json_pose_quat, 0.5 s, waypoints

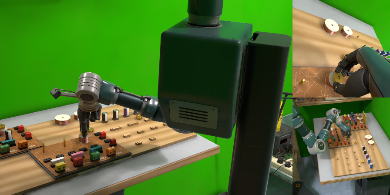R 482 -263 59, 1 0 -100, 45 -89 0, 18, tips 14 29 124, 23 62 125, 6 62 126, -11 43 56, -22 42 51. Base. Camera -150 931 705, 31 -88 -36, -94 -35 4
{"arm": {"position": [0.482, -0.263, 0.059], "rotation": [0.001, 0.973, 0.230, 0.005], "gripper": 0.018, "thumb": [0.014, 0.029, 0.124], "index": [0.023, 0.062, 0.125], "middle": [0.006, 0.062, 0.126], "ring": [-0.011, 0.043, 0.056], "little": [-0.022, 0.042, 0.051]}, "base": [0.000, 0.000, 0.000]}

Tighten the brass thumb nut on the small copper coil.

{"arm": {"position": [0.482, -0.262, 0.059], "rotation": [0.001, 0.944, 0.331, 0.001], "gripper": 0.019, "thumb": [0.014, 0.028, 0.124], "index": [0.023, 0.063, 0.125], "middle": [0.006, 0.063, 0.126], "ring": [-0.010, 0.043, 0.056], "little": [-0.021, 0.041, 0.051]}, "base": [-0.001, 0.000, 0.000]}
